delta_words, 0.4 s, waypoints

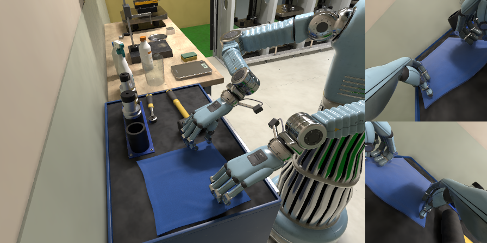R 28 550 557, -3 100 -1, -91 -3 -41, 37, tips 16 63 127, 25 116 128, 6 116 128, -11 117 122, -27 120 106. L 96 550 370, -3 100 -1, 96 3 27, 36, tips 16 -63 127, 25 -116 127, 6 -116 128, -11 -117 122, -27 -120 106. Camera 579, -4 63 77, 100 7 0

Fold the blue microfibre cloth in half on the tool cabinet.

R down 13 tipaway 0 open 1t500499500i500500500m500500500r500500500l500500500 L down 13 near 1 open 1t500502500i501500500m500500500r500500500l500500500
